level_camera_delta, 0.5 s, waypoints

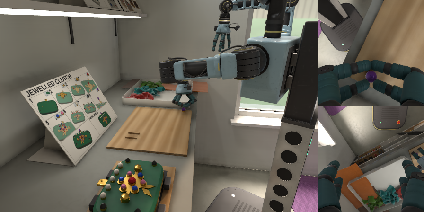R 363 149 1309, 0 100 0, -62 0 -78, 112, tips 19 -66 131, 19 66 131, -19 66 131, -19 -66 131. L 140 442 1092, 9 95 -31, -97 0 -26, 0, tips 19 6 108, 19 -7 108, -19 -10 107, -19 11 107. Base. Camera 476, 0 36 93, 100 0 0

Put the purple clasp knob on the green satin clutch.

L500493500505508500500t500497499i500504498m500501500r500499500 B500500500
